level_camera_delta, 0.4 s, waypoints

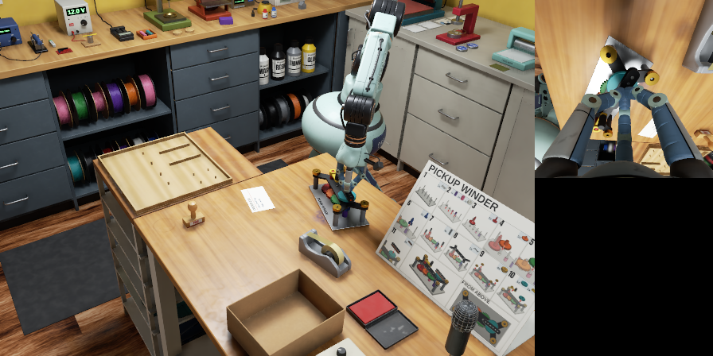R 245 903 1287, -3 100 -2, -97 -4 -22, 0, tips 0 -5 147, 6 4 146, -5 4 147. Base. Camera 1824, 0 56 83, 100 -1 0

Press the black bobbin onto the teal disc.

R501505499500500500536t500526481i471483474m531480471 B500500500
